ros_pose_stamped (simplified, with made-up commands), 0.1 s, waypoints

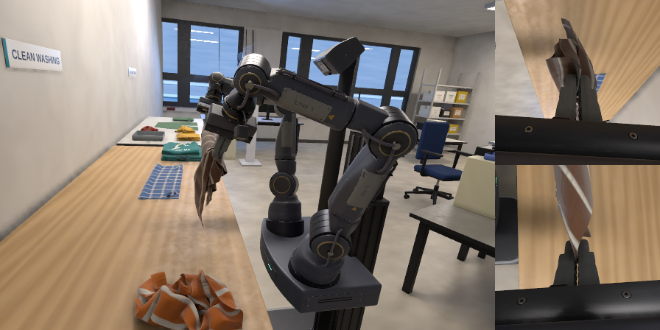R 388 -268 1143, 20 57 -79, 97 1 25, 2. L 384 162 1151, 23 -50 -84, 97 1 26, 3. Base. Camera 455 839 1318, -21 -94 -28, -98 19 7
right_pose: {position: {x: 0.3884, y: -0.2683, z: 1.1430}, orientation: {x: -0.639, y: -0.698, z: -0.296, w: 0.125}}
right_gripper: {position: 0.0020}
left_pose: {position: {x: 0.3844, y: 0.1624, z: 1.1508}, orientation: {x: 0.698, y: 0.657, z: -0.090, w: 0.271}}
left_gripper: {position: 0.0028}
base: {forward: 0.0000, left: 0.0000, turn_left: 0.000}

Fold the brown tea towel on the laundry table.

right_pose: {position: {x: 0.3886, y: -0.2684, z: 1.1425}, orientation: {x: -0.639, y: -0.698, z: -0.298, w: 0.128}}
right_gripper: {position: 0.0000}
left_pose: {position: {x: 0.3848, y: 0.1633, z: 1.1516}, orientation: {x: 0.697, y: 0.657, z: -0.091, w: 0.273}}
left_gripper: {position: 0.0000}
base: {forward: -0.0001, left: 0.0006, turn_left: 0.000}
